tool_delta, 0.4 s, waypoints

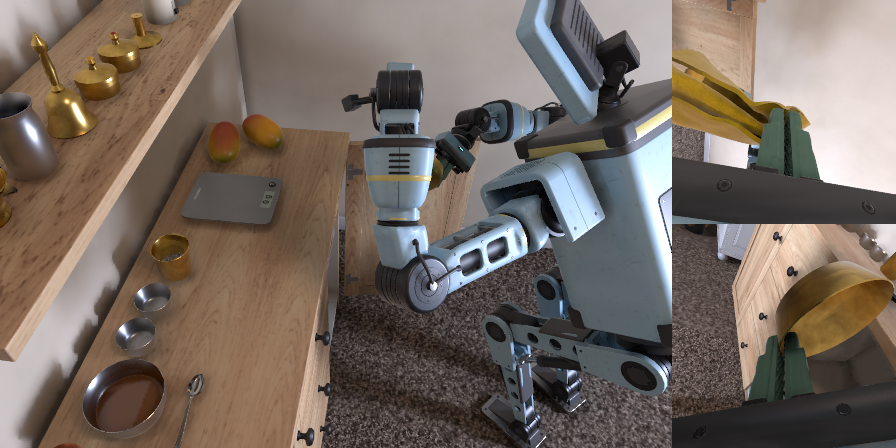R 250 879 1036, -54 35 -77, -72 -66 20, 4. L 119 567 922, 9 56 82, 7 -83 56, 3. Camera 1687, 0 71 71, 100 0 0

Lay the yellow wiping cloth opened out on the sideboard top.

R517552507484505501496 L540459474496544471497
